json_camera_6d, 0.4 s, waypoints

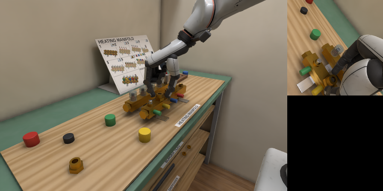R 61 -11 583, 2 91 41, -98 -6 18, 17, tips 21 39 177, 22 94 178, 9 62 105, -14 57 94, -30 56 84. Base. Camera 321, -2 -91 -41
{"arm": {"position": [0.061, -0.011, 0.583], "rotation": [-0.191, 0.411, -0.891, -0.981, -0.058, 0.184], "gripper": 0.017, "thumb": [0.021, 0.039, 0.177], "index": [0.022, 0.094, 0.178], "middle": [0.009, 0.062, 0.105], "ring": [-0.014, 0.057, 0.094], "little": [-0.030, 0.056, 0.084]}, "base": [0.000, 0.000, 0.000]}

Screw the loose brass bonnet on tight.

{"arm": {"position": [0.061, -0.011, 0.582], "rotation": [0.312, 0.381, -0.870, -0.950, 0.147, -0.276], "gripper": 0.017, "thumb": [0.022, 0.039, 0.177], "index": [0.021, 0.094, 0.178], "middle": [0.009, 0.062, 0.106], "ring": [-0.014, 0.057, 0.094], "little": [-0.030, 0.056, 0.083]}, "base": [0.000, 0.000, 0.000]}
